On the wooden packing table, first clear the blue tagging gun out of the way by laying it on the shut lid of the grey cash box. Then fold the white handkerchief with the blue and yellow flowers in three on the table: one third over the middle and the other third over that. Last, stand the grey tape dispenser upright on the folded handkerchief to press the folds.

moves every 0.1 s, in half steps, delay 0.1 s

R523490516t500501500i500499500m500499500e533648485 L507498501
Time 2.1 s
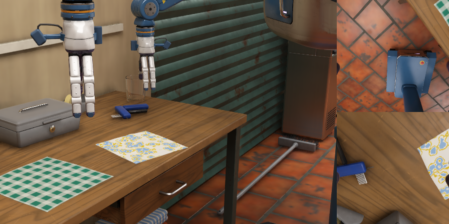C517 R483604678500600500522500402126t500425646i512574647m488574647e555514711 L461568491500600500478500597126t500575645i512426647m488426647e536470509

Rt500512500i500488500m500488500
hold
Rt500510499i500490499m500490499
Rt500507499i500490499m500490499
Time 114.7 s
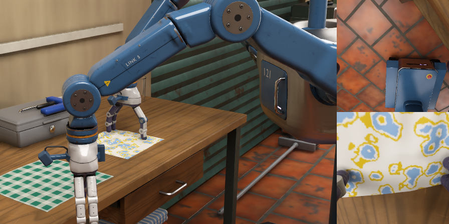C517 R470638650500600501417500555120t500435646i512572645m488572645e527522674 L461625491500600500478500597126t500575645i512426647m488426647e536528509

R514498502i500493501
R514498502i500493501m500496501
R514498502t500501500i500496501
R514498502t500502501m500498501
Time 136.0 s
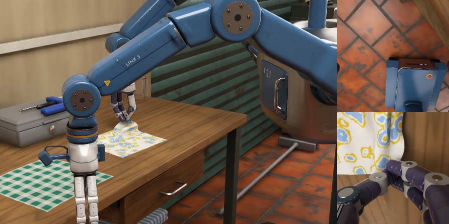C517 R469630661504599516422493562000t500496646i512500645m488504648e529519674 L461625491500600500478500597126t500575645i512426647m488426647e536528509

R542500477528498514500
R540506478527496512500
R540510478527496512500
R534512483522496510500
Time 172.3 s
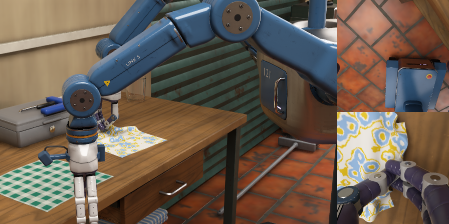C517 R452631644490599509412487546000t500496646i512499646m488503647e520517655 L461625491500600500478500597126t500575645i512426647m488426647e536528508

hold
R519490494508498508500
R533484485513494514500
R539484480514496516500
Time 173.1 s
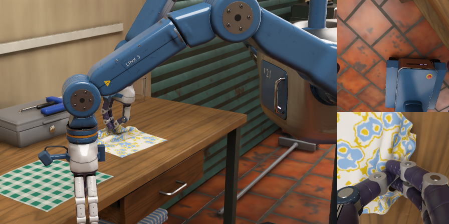C517 R460629638475595521414468540000t500495646i512499646m488503647e526509646 L461625491500600500478500597126t500575645i512426647m488426647e536528509

R537516479509500509500
R534522483506500508500
R528526485505500507500
R524526489504502505500
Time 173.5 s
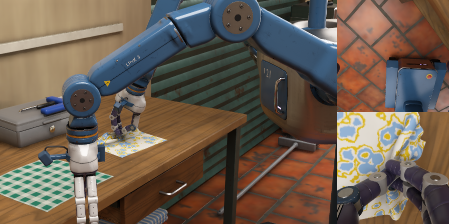C517 R467633633468591527416460538000t500495646i512499646m488503647e526507632 L461625491500600500478500597126t500575645i512426647m488426647e536528509

R518522492
R514512498501500502500
hold
hold
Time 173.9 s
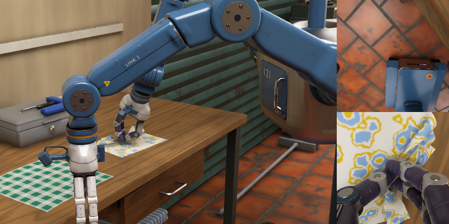C517 R469636631467590529417458537000t500495646i512499646m488502647e525509624 L461625491500600500478500597126t500575645i512426647m488426647e536528509

hold
hold
R505500502i500495498
R507500501497500499500t500504497i500500499m500497498
R509500500497500497500t500495499i500510500m500506499
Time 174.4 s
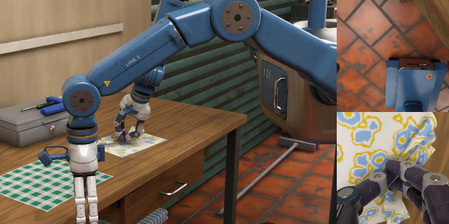C517 R469636631467590528417458537000t500495646i512499646m488502647e525509624 L461625491500600500478500597126t500575645i512426647m488426647e536528509

Rt500489499i500513500m500513499
R508498503499500498500t500487500i500515501m500514500
R508496503497502497500
R511480504492504492500t500496500m500504500
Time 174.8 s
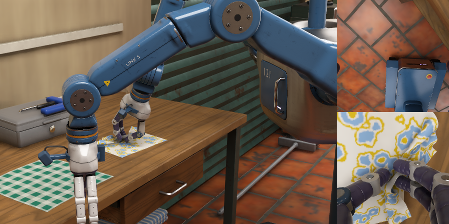C517 R470636631469591527417460538008t500486645i512511646m488512646e526508625 L461625491500600500478500597126t500575645i512426647m488426647e536528509

R510464507485508487500m500501500
R506458515481508482500t500501500
R503460527479506477500
R497470547479504472500
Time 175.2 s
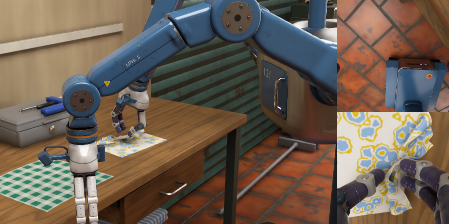C517 R470629631478596519415472545017t500482645i512516647m488516646e529505637 L461625491500600500478500597126t500575645i512426647m488426647e536528508

R489482564481500471500
R485488570483498471500
R487490569483498472500
R491490563485498476500
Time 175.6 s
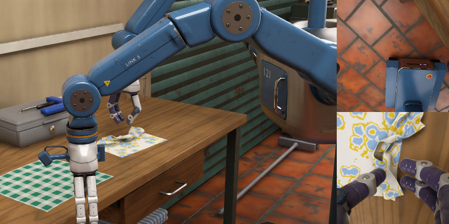C517 R468624643501600501412501548016t500483645i512516647m488516646e529514667 L461625491500600500478500597126t500575645i512426647m488426647e536528509

R492490556488498479500
R492492547492500482500
R496494537494500485500
R501496522
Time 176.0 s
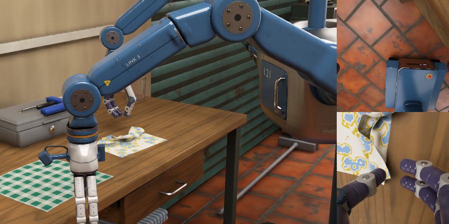C517 R465623653515598491413517546016t500483645i512516647m488516646e527519672 L461625491500600500478500597126t500575645i512426647m488426647e536528508

R504496509501500497500
hold
R508498503
hold
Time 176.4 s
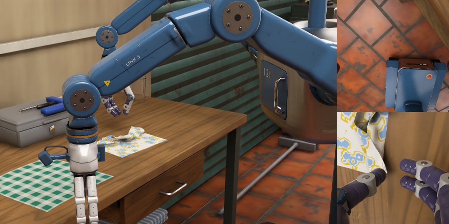C517 R465623655518598490413521545016t500483645i512516647m488516646e526521672 L461625491500600500478500597126t500575645i512426647m488426647e536528508

hold
R507498506
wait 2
R510504509495510493500
R515510515489520485500
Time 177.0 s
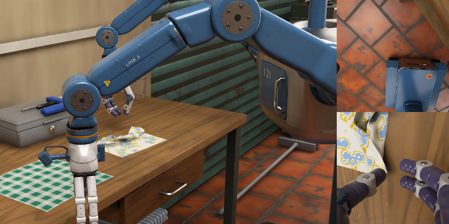C517 R465623655518598490413521546016t500483645i512516647m488516646e526521672 L461625491500600500478500597126t500575645i512426647m488426647e536528509

R517514519485524480500
R517516519484526479500
R517516519484526479500
R518514516485526480500
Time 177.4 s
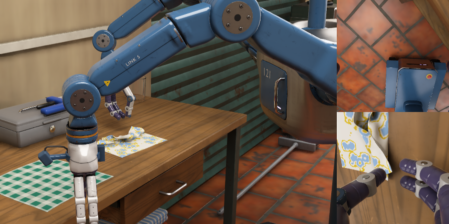C517 R467626657528593476425537556016t500483645i512516647m488516646e524527676 L461625491500600500478500597126t500575645i512426647m488426647e536528508

R519514518484528479500
R519514518485526480500
R516518512486524482500
R516518506487522486500
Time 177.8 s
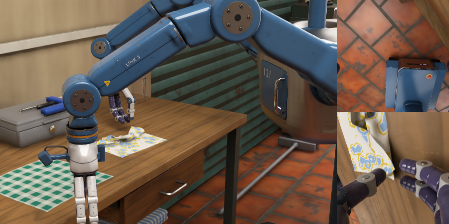C517 R470630660535584459444554563016t500483645i512516647m488516646e521536680 L461625491500600500478500597126t500575645i512426647m488426647e536528508

R515514500489518490500
R514508498492514492500
R516504493496510495500
R520500487
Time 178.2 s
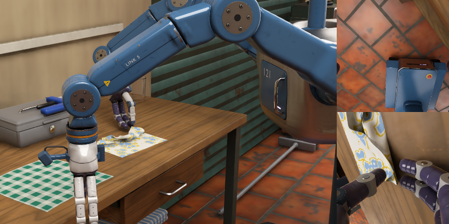C517 R471634659536577447458564564016t500483645i512516647m488516646e520541682 L461625491500600500478500597126t500575645i512426647m488426647e536528508

R520496487
R519494487
R515494494
hold
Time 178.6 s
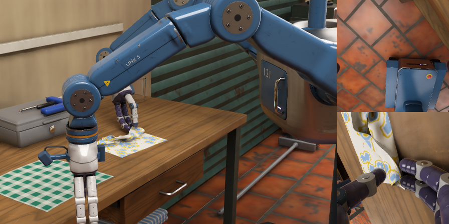C517 R474634655535577446458564564016t500483645i512516647m488516646e522540683 L461625491500600500478500597126t500575645i512426647m488426647e536528509

hold
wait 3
R507496501
hold
hold
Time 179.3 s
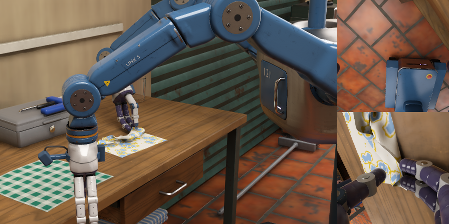C517 R474634655535577446458564564016t500483645i512516647m488516646e522539683 L461625491500600500478500597126t500575645i512426647m488426647e536528509

hold
R506500504493492494500t500498500i500502500m500502500
R505504502487484490500
R508504494490486491500
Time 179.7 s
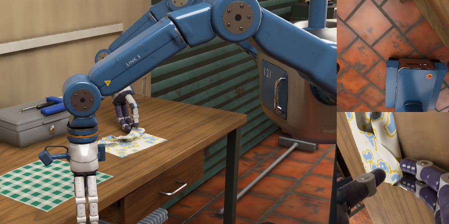C517 R474634655540574445457567560018t500482645i512517647m488517646e520540682 L461625491500600500478500597126t500575645i512426647m488426647e536528509

R513496490
R516488491501500502500
R515482495504502505500
R514480498506502504500
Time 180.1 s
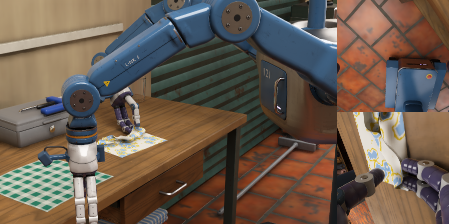C517 R475634653543572445456570556020t500481645i512518647m488518646e517542678 L461625491500600500478500597126t500575645i512426647m488426647e536528509

R511482500506500504500
R509488500
hold
hold
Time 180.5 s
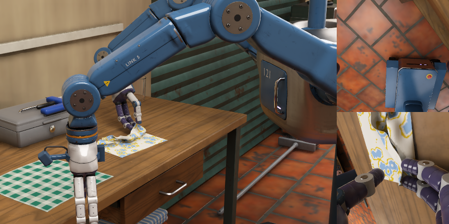C517 R476631652542574448454567558020t500481645i512518647m488518646e520538680 L461625491500600500478500597126t500575645i512426647m488426647e536528509

hold
R517494495503502503500
R529492487507502506500
R534492487510500507500
R535494489510500507500
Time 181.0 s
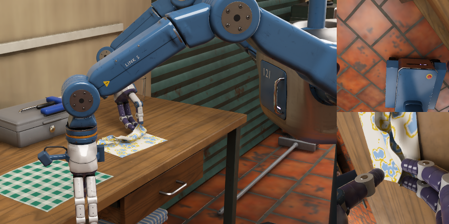C517 R478631650540576449453565560020t500481645i512518647m488518646e523536683 L461625491500600500478500597126t500575645i512426647m488426647e536528509

R535498489509502505500
R535502489509502505500
R535502489509500505500
R537502490506500504500
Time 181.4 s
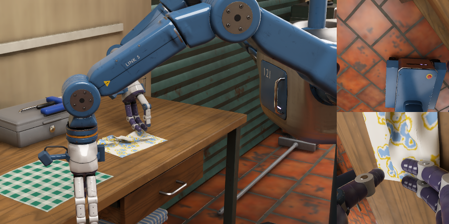C517 R484632646536581454450558564020t500481645i512518647m488518646e530533687 L461625491500600500478500597126t500575645i512426647m488426647e536528508

R537502490506500504500
R534500492505500502500
R523498498
R514496502
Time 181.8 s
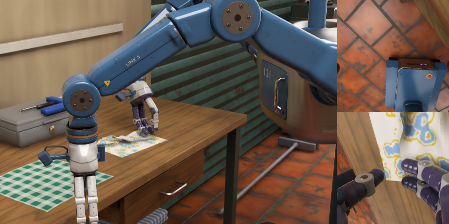C517 R489633643533585458448553566020t500481645i512518647m488518646e534533691 L461625491500600500478500597126t500575645i512426647m488426647e536528508

hold
hold
R504470498506504504500
R493448488510508509500
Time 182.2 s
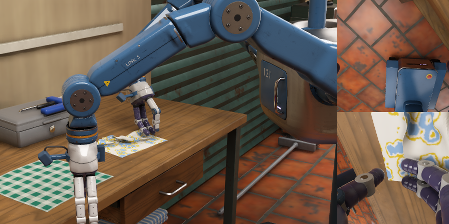C517 R490633643533585458448553567020t500481645i512518647m488518646e534533691 L461625491500600500478500597126t500575645i512426647m488426647e536528509

R464450483510510507500
R434466483507510506500
R416480483506510504500
R408488484503510503500
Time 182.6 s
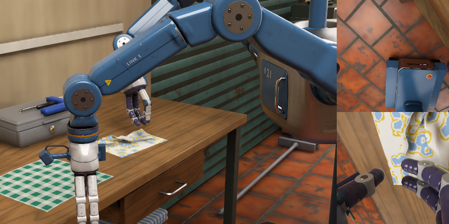C517 R481625639526589463449546573020t500481645i512518647m488518646e531524682 L461625491500600500478500597126t500575645i512426647m488426647e536528509

R412498489501508502500
R421508494499508503500
R434516499499510503500
R444520501499510503500
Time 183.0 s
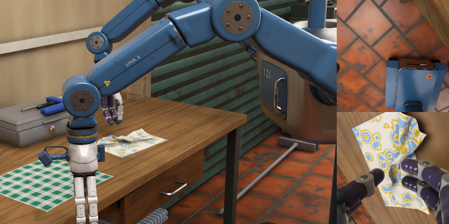C517 R461624636524590463454544577020t500481645i512518647m488518646e518525664 L461625491500600500478500597126t500575645i512426647m488426647e536528509

R456518504
R469514503500506500500
R486506504
hold
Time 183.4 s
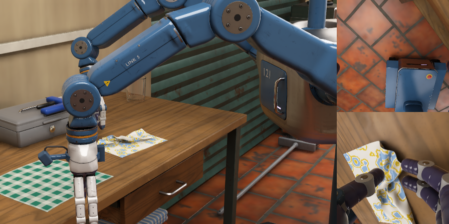C517 R449628636522590462458544579020t500481645i512518647m488518646e510533657 L461625491500600500478500597126t500575645i512426647m488426647e536528509

hold
hold
R512510512493512499500
R520522520484522494500
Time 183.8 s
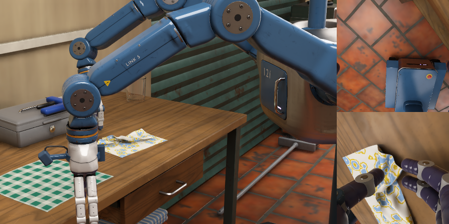C517 R449629636521590461458544579020t500481645i512518647m488518646e511534659 L461625491500600500478500597126t500575645i512426647m488426647e536528508

R523528523482526493500
R521526517483522492500
R517520503487512495500
R513512490492504497500
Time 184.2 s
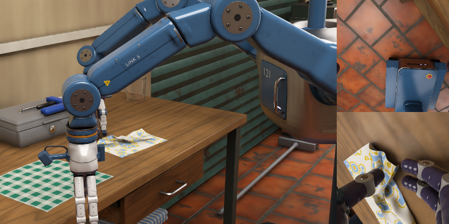C517 R452635639518582446474557578020t500481645i512518647m488518646e511539666 L461625492500600500478500597126t500575645i512426647m488426647e536528508

R512504482
R512498482
R512496484
R512496484
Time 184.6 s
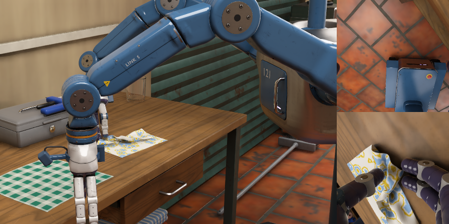C517 R453636635519581444475559577020t500481645i512518647m488518646e511538665 L461625491500600500478500597126t500575645i512426647m488426647e536528508

R511490486
R510486487
R510484489
R511484491
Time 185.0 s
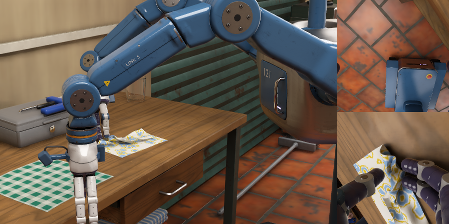C517 R455634631519581445475559577020t500481645i512518647m488518646e512535664 L461625491500600500478500597126t500575645i512426647m488426647e536528509

hold
hold
hold
R509496491500500500500
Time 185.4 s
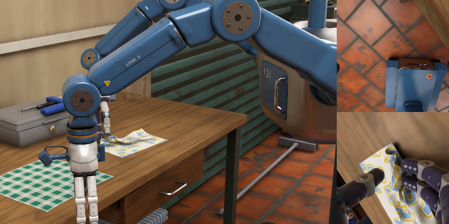C517 R455633629519581444475559577020t500481645i512518647m488518646e512534663 L461625491500600500478500597126t500575645i512426647m488426647e536528509

R516494482503498501500
R518494477503496501500
R516494477503496501500
R514496478503498501500
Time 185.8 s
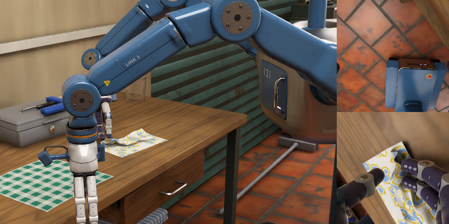C517 R457632626519582446473558577020t500481645i512518647m488518646e512532662 L461625491500600500478500597126t500575645i512426647m488426647e536528509

R516498477
R517500479503500501500
R516500482
R509498490
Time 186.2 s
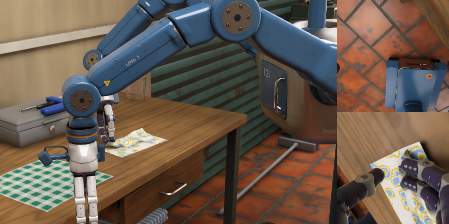C517 R460633620520583447472556578020t500481645i512518647m488518646e513529658 L461625491500600500478500597126t500575645i512426647m488426647e536528509

hold
hold
hold
hold
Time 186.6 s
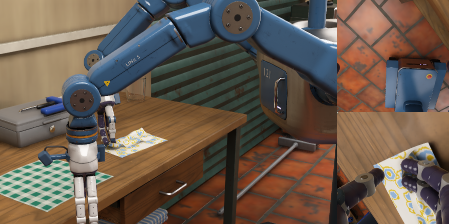C517 R460633619519583447471556578020t500481645i512518647m488518646e513529657 L461625491500600500478500597126t500575645i512426647m488426647e536528509

R512502493503498501500
R520504480503496501500
R522504475503496501500
R522502475503496503500
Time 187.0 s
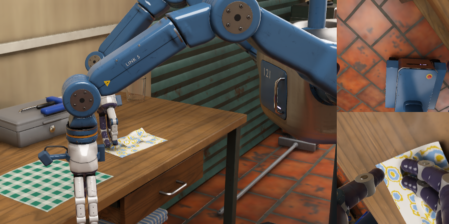C517 R462634616520584449469555578020t500481645i512518647m488518646e513528656 L461625491500600500478500597126t500575645i512426647m488426647e536528508

R521500478503498503500
R521494478505500502500
R523478483511500506500
R526464489519496509500
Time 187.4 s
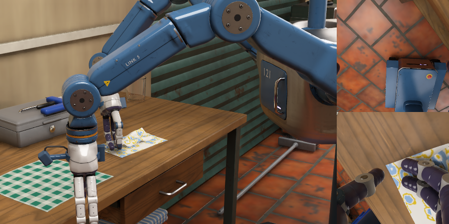C517 R466633610519586453467551579020t500481645i512518647m488518646e513525651 L461625491500600500478500597126t500575645i512426647m488426647e536528509

R522460510525490511500
R517464529528486514500
R512468536528484514500
R511470535525486513500
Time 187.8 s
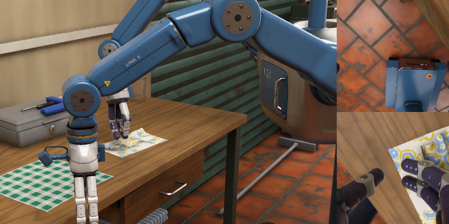C517 R470626613514595471456532584020t500481645i512518647m488518646e521514647 L461625491500600500478500597126t500575645i512426647m488426647e536528509

R509476526520488511500
R509480520516490506500
R506488515510494502500
hold
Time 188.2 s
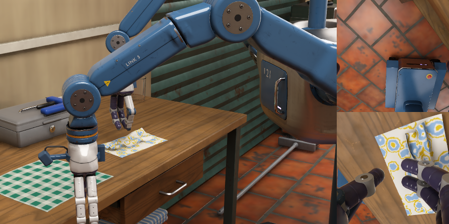C517 R471622619509598485447518583020t500481645i512518647m488518646e527508645 L461625491500600500478500597126t500575645i512426647m488426647e536528509

hold
hold
hold
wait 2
R506498504
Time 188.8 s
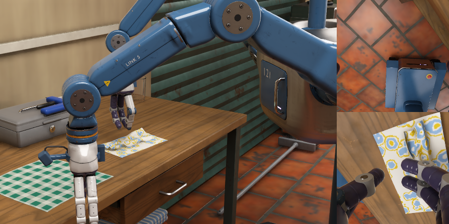C517 R471622619509598485447517583020t500481645i512518647m488518646e527508645 L461625491500600500478500597126t500575645i512426647m488426647e536528508

hold
hold
hold
R514510516504492505500
R524520529511482510500
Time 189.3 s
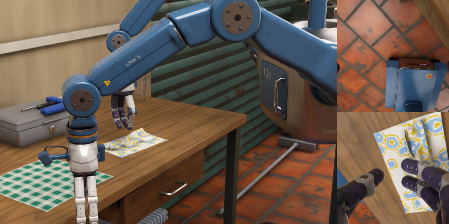C517 R471622619509599486447517583020t500481645i512518647m488518646e527508646 L461625491500600500478500597126t500575645i512426647m488426647e536528508

R530526537515474513500
R532528543516474512500
R530526539514476511500
R526522534511480510500
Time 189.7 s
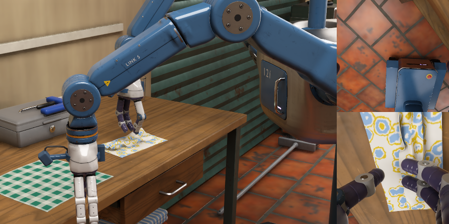C517 R477628627502600497431504573020t500481645i512518647m488518646e529507650 L461625491500600500478500597126t500575645i512426647m488426647e536528508

R523522527510484507500
R519522522508488503500
R514522516505494502500
R509524509
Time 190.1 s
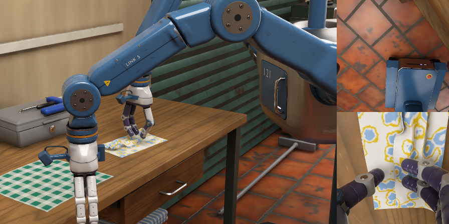C517 R480633631498600502424497565020t500481645i512518647m488518646e528508653 L461625491500600500478500597126t500575645i512426647m488426647e536528508

R508524508
R505518507
R505510507
hold
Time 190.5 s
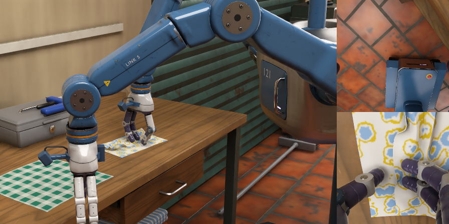C517 R480638631497600503424496564020t500481645i512518647m488518646e525511652 L461625491500600500478500597126t500575645i512426647m488426647e536528508

hold
Rt500499501
Rt500492501i500506500m500506500
R504500509t500482500i500514500m500514500
R501502513t500480500i500513500
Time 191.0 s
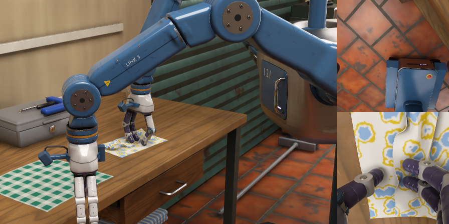C517 R480638632497600503424496564031t500476645i512523647m488524647e525511653 L461625491500600500478500597126t500575645i512426647m488426647e536528509

R501502513500500500500t500482500i500509500
R500502511499500498500t500488500
R502500510
R502500510t500501500i500497500m500498500
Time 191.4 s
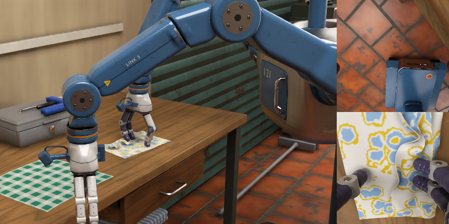C517 R479638633498600502423497564054t500460645i512532647m488532646e525512654 L461625491500600500478500597126t500575645i512426647m488426647e536528509

R501500508t500511500i500493499m500494499
R500500509t500519498i500489498m500489498
R502500510t500520496i500488497m500487497
R504500509t500512498m500491499
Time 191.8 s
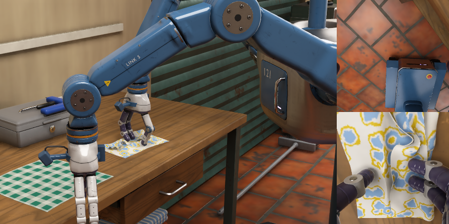C517 R478638633498600502423497564029t500476643i512522645m488522645e524513655 L461625491500600500478500597126t500575645i512426647m488426647e536528508

Rt500491502i500510502m500510502
R505498507
Ri500512502
Rt500494501
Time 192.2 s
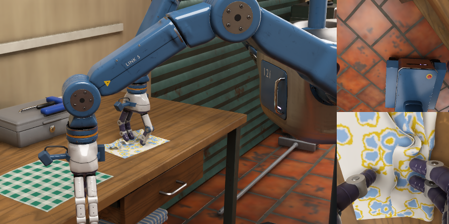C517 R478638634498600502423497564043t500470645i512530646m488530647e524513655 L461625491500600500478500597126t500575645i512426647m488426647e536528508

Rt500495501
Rt500495501
Rt500495501i500503500m500501500
hold
Rt500496501
hold
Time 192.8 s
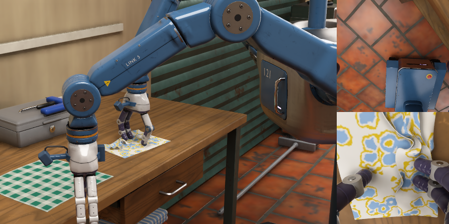C517 R477638634498600502423497564049t500466645i512533646m488532647e525513655 L461625491500600500478500597126t500575645i512426647m488426647e536528509

hold
R498502514
R488502523503500501500
R482502528
R477502528t500502500i500499500
